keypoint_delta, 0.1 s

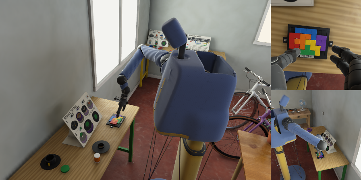R -89 1140 1536, -19 98 9, 29 -3 96, 87, tips 0 -56 177, 15 54 179, -15 54 179. Base. Camera 1230, 2 50 86, 100 -5 0

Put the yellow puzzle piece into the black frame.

R518488492458492493473485539t500488500i500513500m500513500 B500500500
